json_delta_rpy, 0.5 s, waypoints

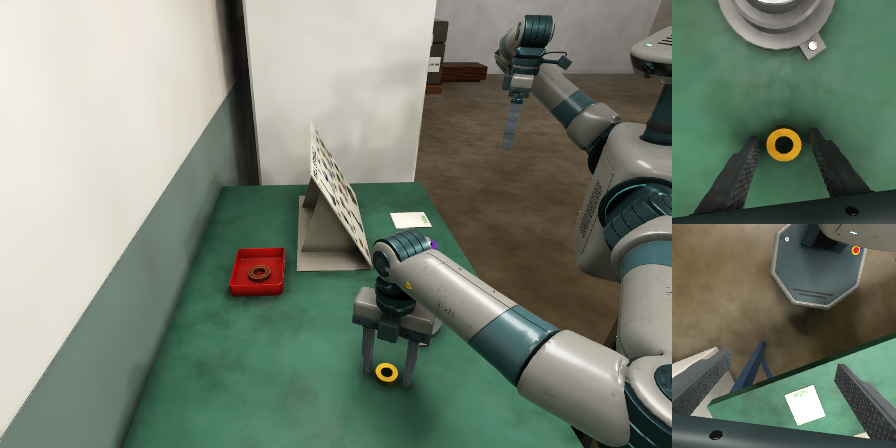R 339 -155 273, 0 0 -100, 0 100 0, 128. L 436 518 15, 0 0 -100, -100 -7 0, 62. Base. Camera 321 998 616, 36 -78 -51, -90 -43 1

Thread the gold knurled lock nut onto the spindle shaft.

{"right": {"position": {"x": 0.0, "y": -0.1, "z": 0.0}}, "left": {"position": {"x": -0.4, "y": 0.3, "z": 4.0}, "rotation": {"roll": -0.1, "pitch": 0.1, "yaw": 0.0}, "grip": 0.24}, "base": {"forward": -0.2, "left": 0.0, "turn_left": 0.0}}
